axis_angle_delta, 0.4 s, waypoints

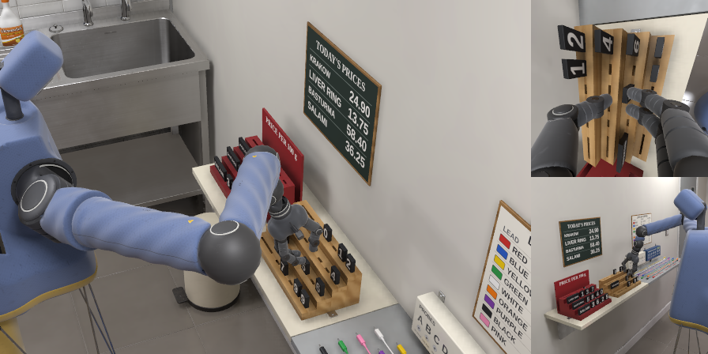R 685 -388 132, 42 -3 -91, -90 7 -42, 23, tips 0 -24 177, 15 22 178, -15 22 178. Base. Camera -110 -1680 1449, 38 72 -58, 89 -46 1

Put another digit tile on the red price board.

position: 0.0 -0.1 -3.8; rotation: 0.06 0.22 -0.97 0.4; gripper: 2.3; thumb: 0.0 0.0 0.0; index: 0.0 0.0 0.0; middle: 0.0 0.1 0.0
base: 0.0 0.0 0.0
